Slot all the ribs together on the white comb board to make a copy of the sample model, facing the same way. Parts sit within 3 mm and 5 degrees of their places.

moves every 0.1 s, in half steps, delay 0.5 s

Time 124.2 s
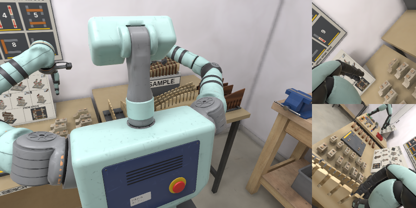C531 R483605490496600500403496478002t513531604i518545605m503545605e562577452 L396595442500600500540500409080t513510603i518411604m503411605e366578362

R516486500500510500500
R521488500500512500500
R525490499500516500500
R528490500500518500500
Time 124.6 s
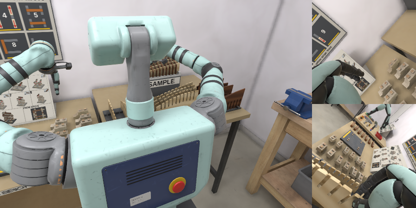C531 R484604490496600500402496480002t513531604i518545605m503545605e563576452 L396595442500600500540500409080t513510603i518411604m503411605e366578362

R532492500500520500500
R537494500500522500500e537488481
R538494499500524500500t499508498
R541494499500526500500
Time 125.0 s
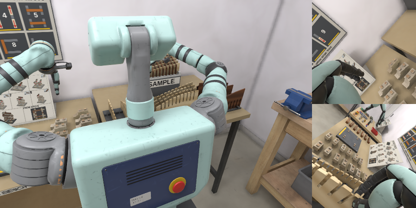C531 R488602491496600500401496489002t513531604i518545605m503545605e567575451 L396595442500600500540500409080t513510603i518411604m503411605e366578362

R545494502500528500500
R549492504500530500500
R552492502500530500500
R553492500502530499500
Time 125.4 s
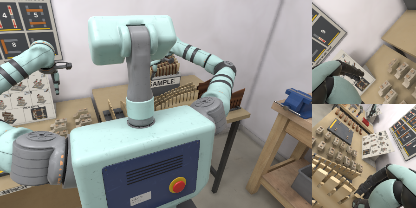C531 R495601491496600501400496505002t513531604i518545605m503545605e575573447 L396595442501600500540500409080t513510603i518411604m503411605e366578362

R551494501502530499500
R549494502500532500500
R548494500500532500500
R549496502500530500500
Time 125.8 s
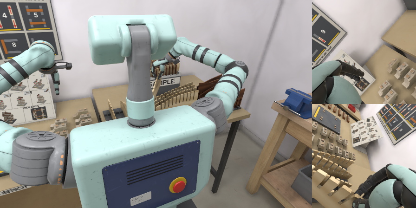C531 R506601492496600502404496527002t512531605i518545605m503545605e584570442 L396595442501600500540500409080t513510603i518411604m503411605e366578362

R551496501500530500500
R550496499500530500500
R548496500500530500500
R548498500500532500500
